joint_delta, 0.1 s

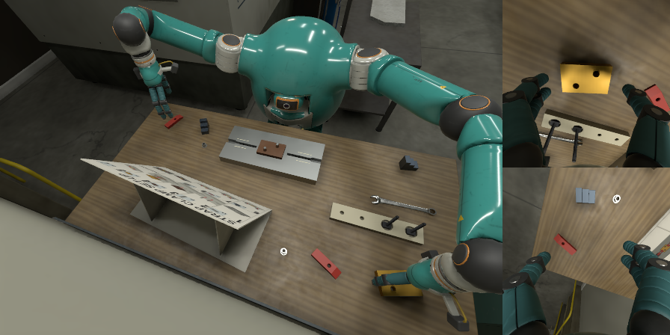R joints 118 115 -61 124 121 -106 13, 336 -373 163, 0 0 -100, 88 48 0, 108, tips 0 -63 146, 12 61 147, -12 62 147. L joints 124 69 -99 52 -69 89 -63, 636 411 56, 0 0 -100, 33 -94 0, 110, tips 0 64 146, 12 -63 147, -12 -62 147. Torso joints 379. Base. Camera 789 146 660, -48 -26 -84, -34 94 -9

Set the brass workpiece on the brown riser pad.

R500499500500500500500501t500500500i500500500m500500500 L490504500510499488504501t500500500i500500500m500500500 B500500500
